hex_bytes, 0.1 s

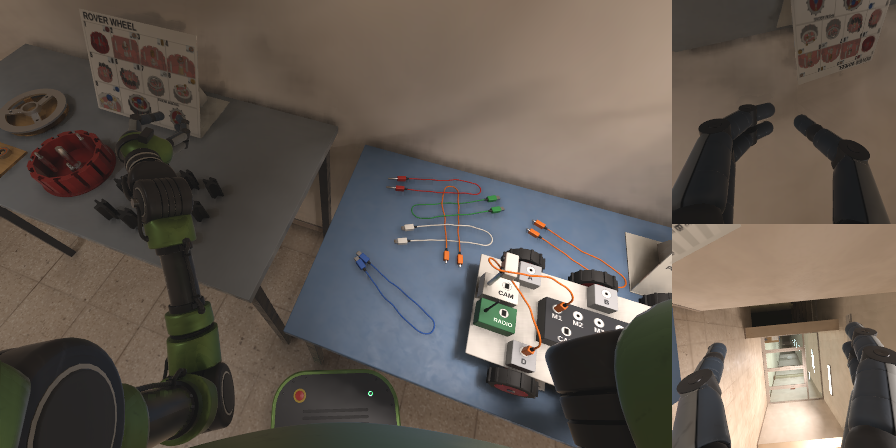R 909 376 29, 100 -3 7, -3 -100 0, 126, tips 0 -75 146, 12 74 147, -12 74 147. L -359 490 537, 1 27 96, -91 -40 12, 21, tips 0 20 145, 12 -18 146, -12 -19 147. Base. Head -1 60. Camera 1647, 0 87 50, 100 0 0

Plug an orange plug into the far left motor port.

8138067F780080080000080080080080080080080080080080B806813800800800D558008008008008008008008008007C37DB801800800
